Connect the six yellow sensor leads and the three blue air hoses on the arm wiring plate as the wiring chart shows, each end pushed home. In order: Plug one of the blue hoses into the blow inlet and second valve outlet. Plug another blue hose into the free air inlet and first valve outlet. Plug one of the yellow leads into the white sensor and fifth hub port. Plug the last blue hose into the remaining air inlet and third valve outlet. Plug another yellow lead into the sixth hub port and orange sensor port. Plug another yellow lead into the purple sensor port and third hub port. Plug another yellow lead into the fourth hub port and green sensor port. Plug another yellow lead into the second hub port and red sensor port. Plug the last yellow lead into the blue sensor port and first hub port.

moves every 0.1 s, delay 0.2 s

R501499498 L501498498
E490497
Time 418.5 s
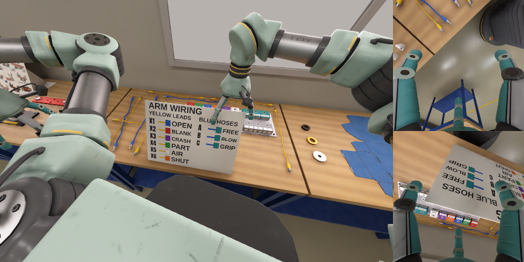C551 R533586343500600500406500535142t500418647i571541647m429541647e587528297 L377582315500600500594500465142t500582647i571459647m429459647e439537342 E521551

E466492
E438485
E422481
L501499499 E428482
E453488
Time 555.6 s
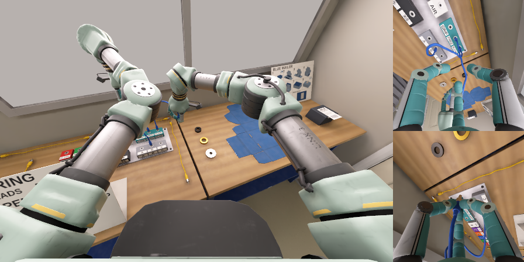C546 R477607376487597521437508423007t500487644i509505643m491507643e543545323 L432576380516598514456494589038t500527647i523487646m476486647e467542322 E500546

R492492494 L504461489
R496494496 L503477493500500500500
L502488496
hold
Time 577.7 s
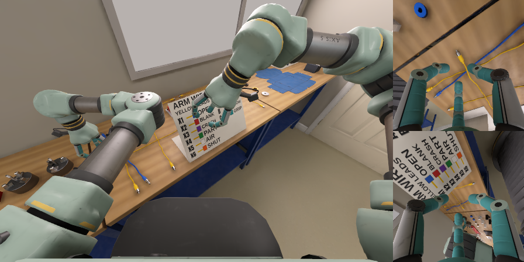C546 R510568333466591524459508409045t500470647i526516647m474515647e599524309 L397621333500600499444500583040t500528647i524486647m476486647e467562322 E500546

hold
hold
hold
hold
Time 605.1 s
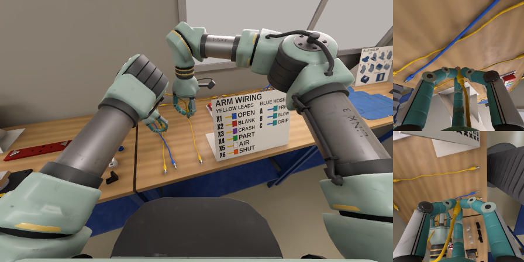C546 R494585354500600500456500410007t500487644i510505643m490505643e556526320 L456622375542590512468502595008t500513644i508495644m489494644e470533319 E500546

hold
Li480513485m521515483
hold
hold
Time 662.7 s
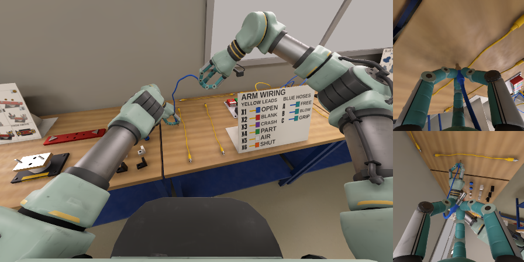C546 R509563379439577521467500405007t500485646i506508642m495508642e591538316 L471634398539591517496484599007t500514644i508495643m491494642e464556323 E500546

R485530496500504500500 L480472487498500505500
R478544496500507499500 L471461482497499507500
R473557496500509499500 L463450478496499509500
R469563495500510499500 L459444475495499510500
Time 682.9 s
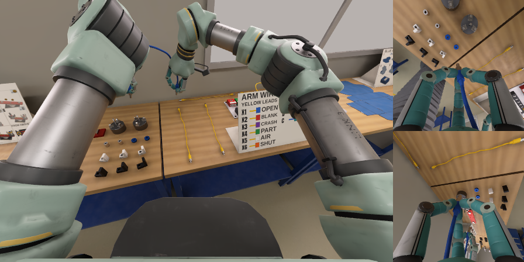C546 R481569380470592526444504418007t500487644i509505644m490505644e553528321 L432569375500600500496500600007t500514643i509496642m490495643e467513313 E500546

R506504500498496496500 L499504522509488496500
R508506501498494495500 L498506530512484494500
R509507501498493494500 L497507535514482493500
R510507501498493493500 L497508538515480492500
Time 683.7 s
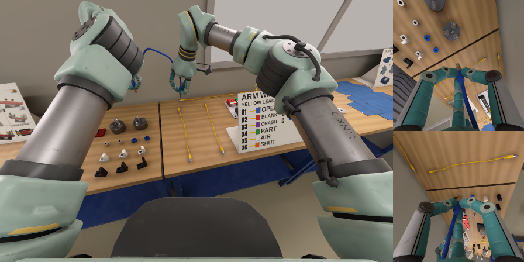C546 R485573381477595519453506412007t500487644i509505644m490505644e548527320 L431573393508597523466481592007t500514643i509496642m490495643e460520318 E500546

R506503499 L499503518508490494500
R505501499500498498500 L500501510
hold
Ri473480474
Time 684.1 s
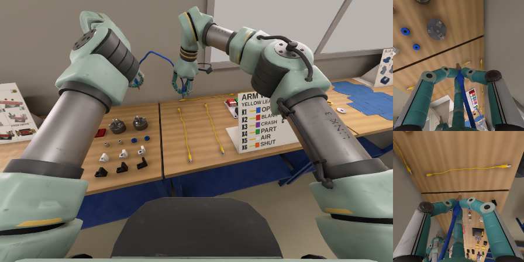C546 R488575382481597515458506410007t500487644i509505644m490505644e546528320 L430575402512593535451475584007t500514643i509496642m490495643e457523319 E500546

hold
R501499497
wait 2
R501499498
B500499500
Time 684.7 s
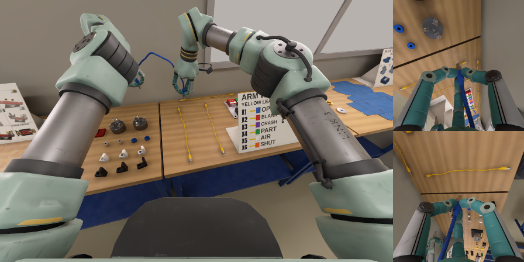C546 R488575382482597516458507409007t500487644i509505644m490505644e546528320 L430575403512593536450475583007t500514643i509496642m490495643e457524319 E500546

B502496499
B505492499
B508486498
B510480497
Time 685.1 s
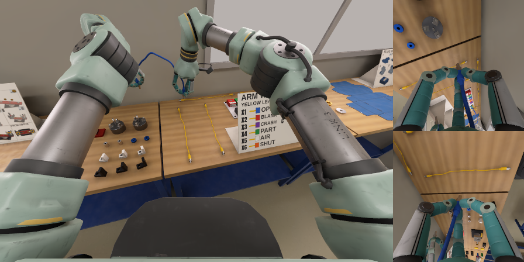C546 R488575382482597516458507409007t500487644i509505644m490505644e547528321 L431575403512593536450475583007t500514643i509496642m490495643e458524320 E500546

B513475496
B516471496
B518466495
B520461494
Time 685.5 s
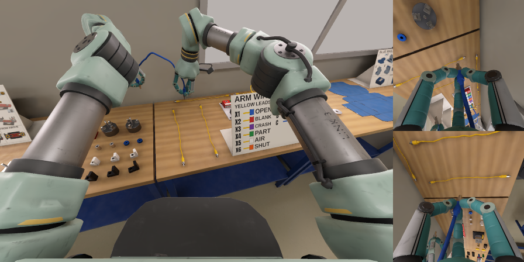C546 R489575382482597516458507409007t500487644i509505644m490505644e547528321 L431575403512593536451475583007t500514643i509496642m490495643e458524320 E500546

B523456493
B525452493
B527449492
B529446492
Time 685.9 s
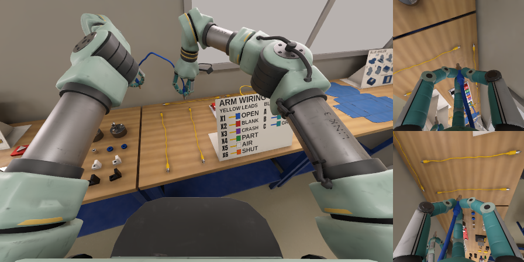C546 R488575382482597516458507409007t500487644i509505644m490505644e547528320 L431575403512593536450475583007t500514643i509496642m490495643e458524320 E500546

B530442491
B531439491
B533437490
B534435490
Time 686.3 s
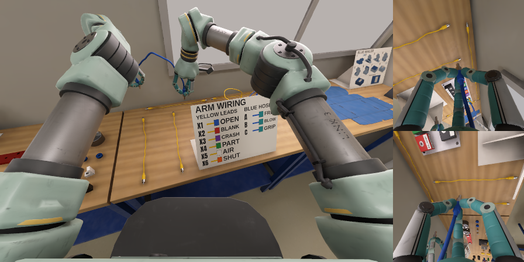C546 R488575382482597516458507409007t500487644i509505644m490505644e546528320 L430575403512593535450475583007t500514643i509496642m490495643e458524319 E500546

B535434490
B535433490
Rt499528480m528479474 B536432490
B536431490
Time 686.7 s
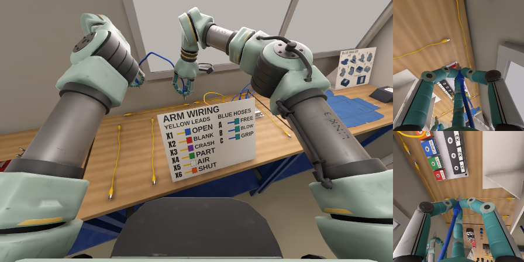C546 R488575382482597516458507409007t500487644i509505644m490505644e546528320 L430575403512593536451475583007t500514643i509496642m490495643e457524319 E500546

B536431490
Rt499527481 B535432490
B534433490
B534435490
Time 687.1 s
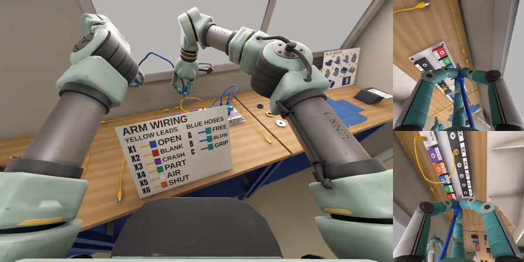C546 R488575382482597516458507409007t500487644i509505644m490505644e546528320 L430575403512593535450475583007t500514643i509496642m490495643e457524319 E500546

B533437490
B532439490
B531441491
B529444492
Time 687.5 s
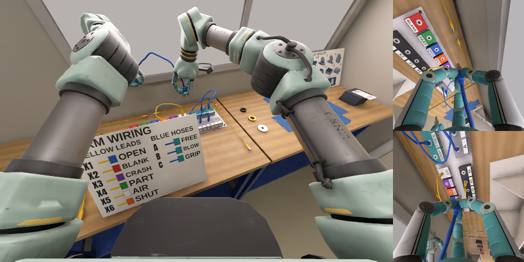C546 R488575382482597516458507409007t500487644i509505644m490505644e542528318 L430575403512593535451475583007t500514643i509496642m490495643e453524317 E500546

B527447492
B525451493
B524456493
B522460494
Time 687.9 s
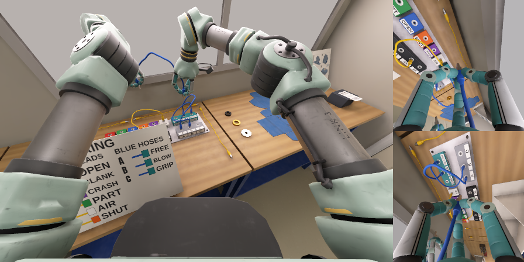C546 R488575382482597516458507409007t500487644i509505644m490505644e545527320 L430575403512593535451475583007t500514643i509496642m490495643e457524319 E500546

B519464495
B516469496
B514474496
R499498496500500500500 B511479496
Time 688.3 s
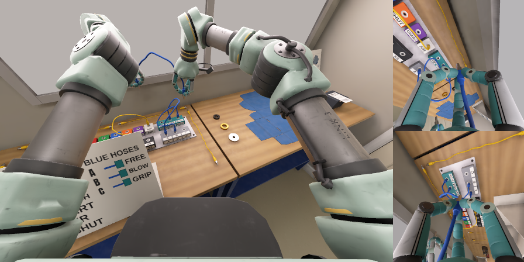C546 R488575382481597515458506409007t500487644i509505644m490505644e545527319 L430575403512593535451475583007t500514643i509496642m490495643e456524318 E500546

Rt499527480i474479475 B508484497
B505489498
hold
hold
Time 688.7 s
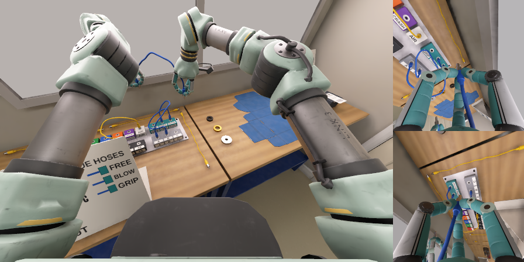C546 R488575382481597515458506409007t500487644i510505644m490505644e545527320 L430575403512593535451475583007t500514643i509496642m490495643e456523319 E500546

hold
hold
hold
hold
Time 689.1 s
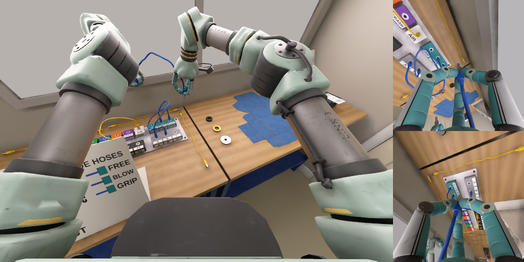C546 R488575382482597515458506409007t500487644i510504644m490505644e546528320 L430575403512593536450475583007t500514643i509496642m490495643e458524319 E500546

hold
hold
hold
R501499497 L501503497
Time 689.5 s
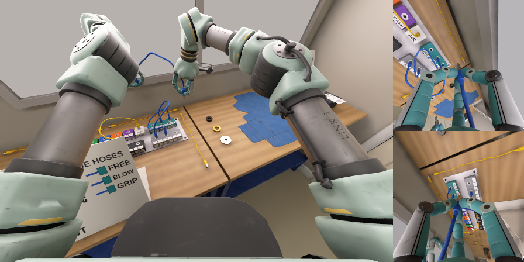C546 R488575382482597515458506409007t500487644i510504644m490505644e545528320 L430575403512593535450475583007t500514643i509496642m490495643e457524319 E500546

R501501498 L501509497
R502503498 L502520498
R503505498 L502530498
R503507498 L503540498
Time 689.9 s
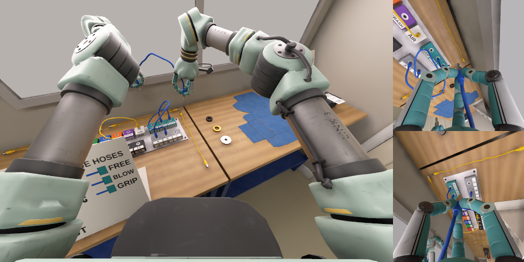C546 R488576382482597515458506409007t500487644i510504644m490505644e546528320 L430579403512593536451475583007t500514643i509496642m490495643e458525320 E500546

R503508498 L503548498500499500500
R503509498500499500500 L503553497
R503509498 L502554497
R503510498 L503553496
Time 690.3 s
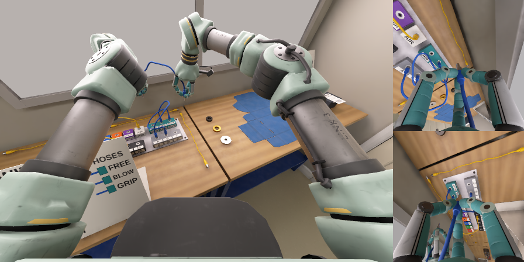C546 R488578382482597515458506409007t500487644i510504644m490505644e547529321 L431591403512593535450475583007t500514643i509496642m490495643e460531321 E500546

R503511498 L504551494499499500500
R502512498 L506546490496499499500
R502513498 L507539485494499498500
R502515498 L509532480491499496500
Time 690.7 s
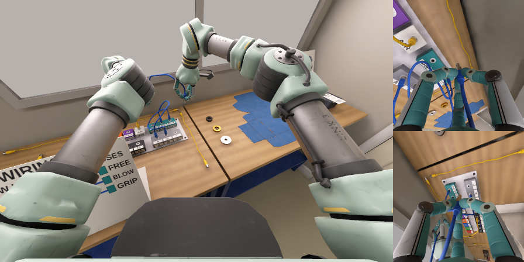C546 R489582382482597515459506409007t500487644i510504644m490505644e548532321 L432608402512593534449476583007t500514643i509496642m490495643e462540322 E500546

R501517498 L511526475489500495500
R501517498 L511520474488500495500
R501515498 L510516475488500495500
R501511498 L508511480490500496500
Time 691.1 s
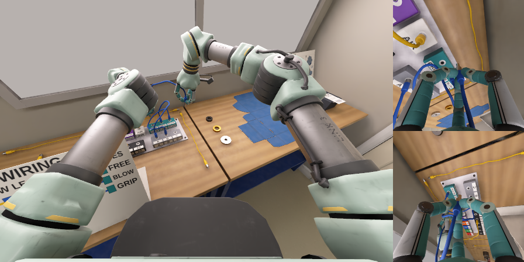C546 R489587382482597515459506409007t500487644i510504644m490505644e549535322 L435618396516596524448487585007t500514643i509496642m490495643e463544323 E500546

R501508498 L506507485493500497500t500475484i472516475m529516475
R501505498 L504504490496500498500
hold
hold
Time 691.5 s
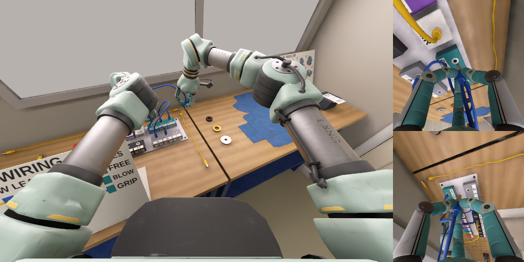C546 R489590382482597515459506409007t500487644i510504644m490505644e550537323 L437621390520597516448497585007t500514643i508495642m491494642e463546323 E500546

L501498498
hold
hold
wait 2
L501499498500499500500
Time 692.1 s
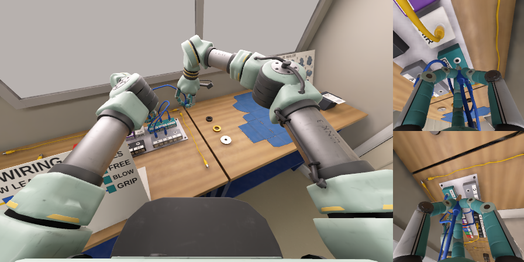C546 R489591382482597515459506409007t500487644i510504644m490505644e550537323 L437622390520597515448498585007t500514643i508495642m492494642e462546323 E500546

L501500498499497500500
L501501499499494500500
L501502499499492500500
L501502499499491500500
L501502499499491500500
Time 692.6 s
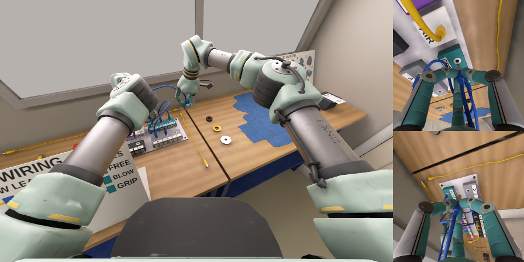C546 R489591382482597515459506409007t500487644i510504644m490505644e550537323 L437622390520597515444498583007t500514643i508495642m492494642e463547323 E500546

L502503499499492500500
L502504499
L502506498
L501508498e494508501
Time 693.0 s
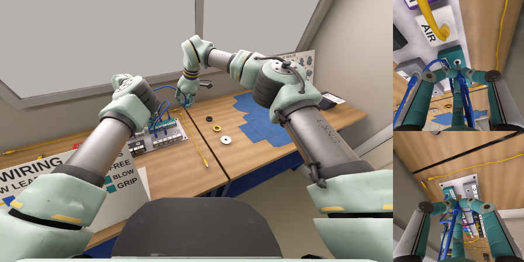C546 R489591382482597515459506409007t500487644i510504644m490505644e550537323 L437624391518597516437500577007t500514643i508495642m492494642e463548323 E500546

L500510498e493509501
L500512498e492509501
L500515498
L501518498
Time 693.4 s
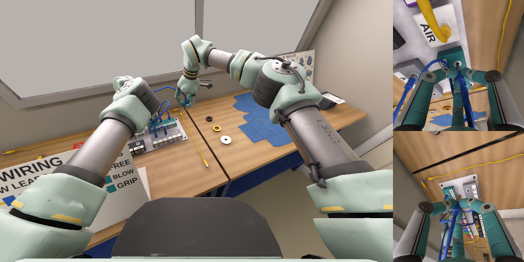C546 R489591382482597515459506409007t500487644i510504644m490505644e550537323 L437625391518597516436499577006t500514643i508495642m492494642e463549323 E500546

L501521499
L502522499499500500500
Rt499527481i473481476m527479475 Lm526517477
L503516499i476516480
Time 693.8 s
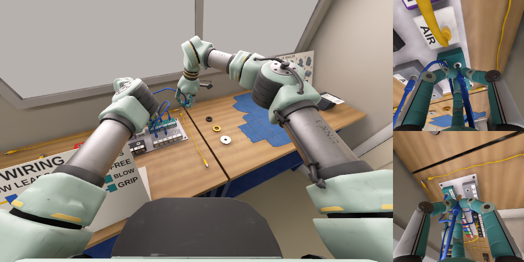C546 R489591383481597515459506409007t500487644i510504644m490505644e549538324 L437629392518597516436499577000t500509641i503500638m498493639e462551325 E500546

L500499499t500480487m520517480
L501490496i478510482m520518480
L501488496t500505505i507494508m491501507
L501488497t500504505m492502507
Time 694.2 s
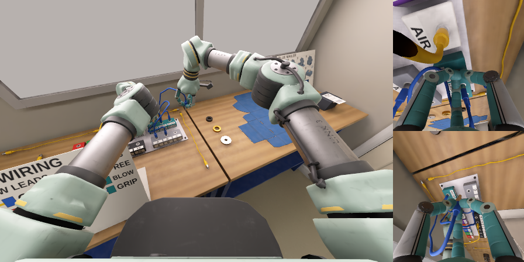C546 R489591382482597515459506409007t500487644i510505644m490505644e550537322 L437631390518597516436499577000t500510642i503501638m498493640e463552323 E500546

Lt500501503i505494507m494503505
Lt500496501m499502501
Lt500489495i488506493m513508492
Lt500498500i500500501m501500500
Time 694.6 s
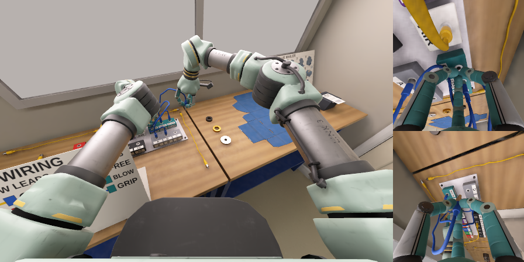C546 R489591382482597515459506409007t500487644i510505644m490505644e550537323 L437629391518597516436499577004t500511646i508495646m491495646e463551323 E500546

R501498497 Li502499501m499499501
hold
hold
hold
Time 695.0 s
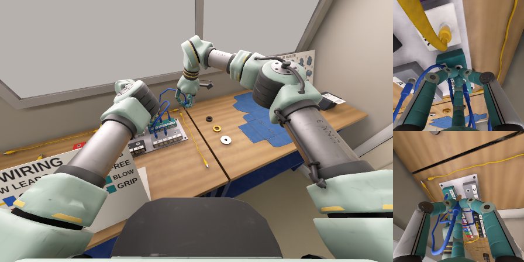C546 R489591382482597515459506409007t500487644i510505644m490505644e550537323 L437629391518597516436499577002t500510646i508495646m492496646e463551323 E500546

Lt500507500i506496500m493496500
Lt500515500i513492500m486492500
Lt500517500i515491500m485491500
Lm488493500
Lt500505500m491495500
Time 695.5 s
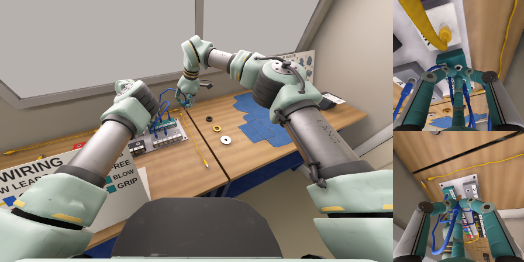C546 R489591382482597515459506409007t500487644i510505644m490505644e550537323 L437629391518597516436499577027t500523647i518489646m482490646e463551323 E500546

Lm494496500
R501499498 Lm496497501
hold
hold
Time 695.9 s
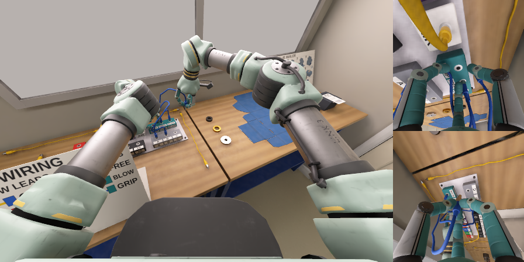C546 R489591382482597515459506409007t500487644i510505644m490505644e550537323 L437629391518597516436499577041t500528647i524486646m474485646e463551323 E500546

hold
Lm501501500
Lm502501500
hold
Lm502501500
Lm502501500
hold
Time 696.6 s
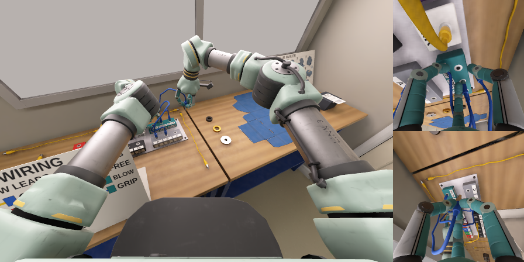C546 R489591382482597515459506409007t500487644i510505644m490505644e550537323 L437629391518597516436499577040t500528647i524486646m476486647e463551323 E500546

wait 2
L501495498t500499500m501501500
L501490498t500492497i491506496m510506496
L501483498t500497500i498502500m502501500
L501476498t500493498i491505497m509505497
R501498498 L500469498t500486494i483510492m517510491
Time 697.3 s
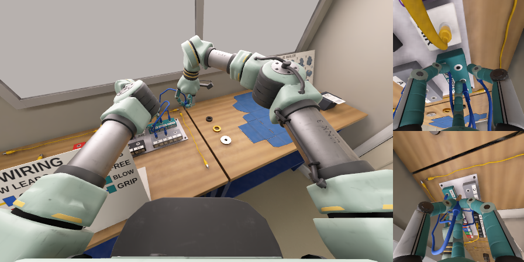C546 R489591382482597515459506409007t500487644i510505644m490505644e550537323 L437627391518597516436499577028t500523645i520489645m482490645e463549323 E500546

R502496499501502501500 L500464498t500502501i502498501m497498501
R503493501501506501500 L501463498m490494504
R504488503502510502500 L501464498i511493505
R505482506503515503500 L501466498i506496502m494496502
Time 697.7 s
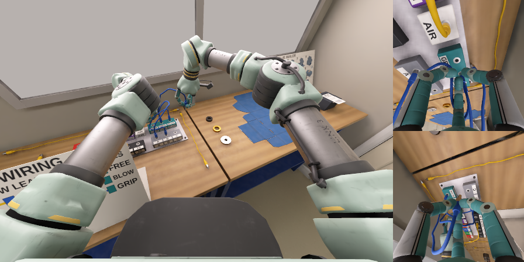C546 R489591382481597516457506410007t500487644i510505644m490505644e551537323 L437618390518597516436499577023t500521645i517491644m484491645e464544322 E500546

R506478509503519505500 L501467498i503498502
R508474511504522506500 L500468498
R510472511503522506500 L500468497i501499501
R513471510503519505500 L498468497i499500500m501500500
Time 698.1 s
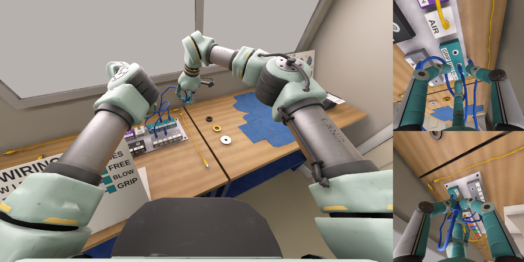C546 R491585385481596522442507419007t500487644i510505644m490505644e552534322 L437608390518597516436499577035t500525647i523487647m478487647e465538322 E500546

R516470508502514504500 L497468496
R520470507501509502500 L495467496i499501499
R523469505501506501500 L494466495i499501499
R524470504 L494465495
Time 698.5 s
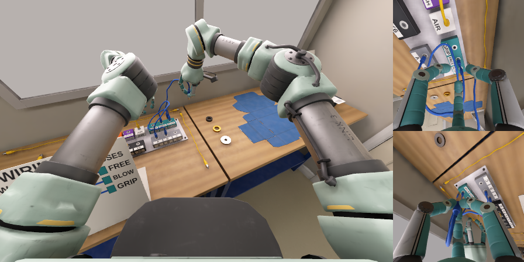C546 R494577389481594527429506430007t500487644i510505644m490505644e555530321 L437599390518597516436499577035t500525647i523487647m478487647e464533321 E500546

R524470503500502500500t499528481i474480476 L493466495
R524472503 L494468495
R522474503499502500500 L494471495
R517479502 L495476496
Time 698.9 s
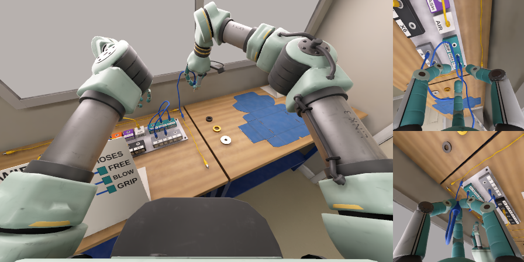C546 R502567391482594528426506433007t500487644i510504644m490505644e557525320 L434588389518597516436499577034t500525647i522488646m479487647e462527320 E500546

R512485500t500527482i468483471m532483471 L497482497
R507491499 L498489497
R504495498500500499500
L500497498
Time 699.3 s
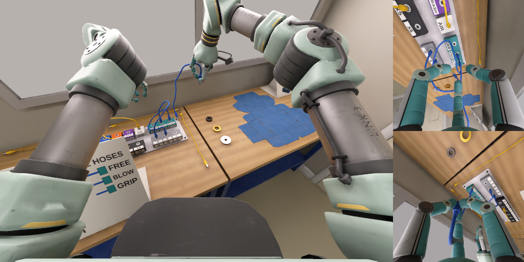C546 R507562392482594528425505434007t500487644i509505644m490506644e557522319 L433582389518597516436499577034t500525647i522488646m479487647e461524319 E500546

hold
hold
hold
hold
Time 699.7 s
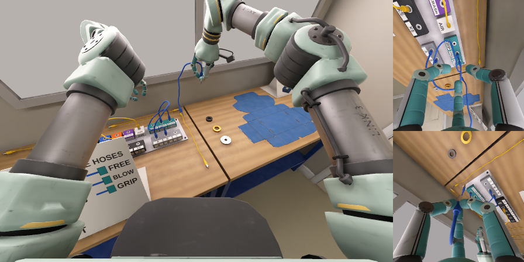C546 R507562392483595528425506434007t500487644i509505644m490506644e557521319 L433582388518597516436499577034t500525647i522488646m479487647e461524319 E500546

hold
hold
R501500497
hold
